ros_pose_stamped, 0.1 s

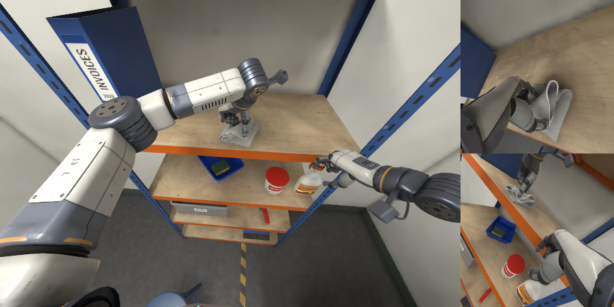R 400 -241 1287, 30 17 -94, 82 46 35, 25, tips 15 19 124, 15 75 125, 6 43 74, -10 40 66, -21 39 59. L 545 12 1329, -3 -11 -99, -83 -55 8, 36, tips 15 -11 125, 15 -80 126, 6 -43 74, -10 -40 66, -22 -39 60. Camera 119 7 1665, 67 6 -74, 8 -100 0
right_pose: {position: {x: 0.4003, y: -0.2407, z: 1.2865}, orientation: {x: 0.495, y: 0.851, z: 0.152, w: 0.089}}
right_gripper: {position: 0.0249}
right_thumb: {thumb_x: 0.0150, thumb_y: 0.0192, thumb_z: 0.1242}
right_index: {index_x: 0.0152, index_y: 0.0748, index_z: 0.1254}
right_middle: {middle_x: 0.0061, middle_y: 0.0435, middle_z: 0.0743}
right_ring: {ring_x: -0.0097, ring_y: 0.0404, ring_z: 0.0660}
right_little: {little_x: -0.0212, little_y: 0.0392, little_z: 0.0594}
left_pose: {position: {x: 0.5450, y: 0.0124, z: 1.3292}, orientation: {x: 0.879, y: -0.473, z: 0.014, w: 0.054}}
left_gripper: {position: 0.0358}
left_thumb: {thumb_x: 0.0146, thumb_y: -0.0111, thumb_z: 0.1245}
left_index: {index_x: 0.0149, index_y: -0.0802, index_z: 0.1257}
left_middle: {middle_x: 0.0063, middle_y: -0.0435, middle_z: 0.0741}
left_ring: {ring_x: -0.0099, ring_y: -0.0401, ring_z: 0.0659}
left_little: {little_x: -0.0216, little_y: -0.0389, little_z: 0.0597}

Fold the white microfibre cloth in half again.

right_pose: {position: {x: 0.4004, y: -0.2407, z: 1.2863}, orientation: {x: 0.495, y: 0.851, z: 0.152, w: 0.089}}
right_gripper: {position: 0.0248}
right_thumb: {thumb_x: 0.0151, thumb_y: 0.0192, thumb_z: 0.1242}
right_index: {index_x: 0.0155, index_y: 0.0741, index_z: 0.1255}
right_middle: {middle_x: 0.0060, middle_y: 0.0434, middle_z: 0.0745}
right_ring: {ring_x: -0.0097, ring_y: 0.0404, ring_z: 0.0662}
right_little: {little_x: -0.0206, little_y: 0.0388, little_z: 0.0587}
left_pose: {position: {x: 0.5429, y: 0.0115, z: 1.3417}, orientation: {x: 0.879, y: -0.474, z: 0.017, w: 0.043}}
left_gripper: {position: 0.0359}
left_thumb: {thumb_x: 0.0145, thumb_y: -0.0106, thumb_z: 0.1246}
left_index: {index_x: 0.0149, index_y: -0.0808, index_z: 0.1252}
left_middle: {middle_x: 0.0063, middle_y: -0.0436, middle_z: 0.0734}
left_ring: {ring_x: -0.0099, ring_y: -0.0401, ring_z: 0.0662}
left_little: {little_x: -0.0210, little_y: -0.0392, little_z: 0.0589}
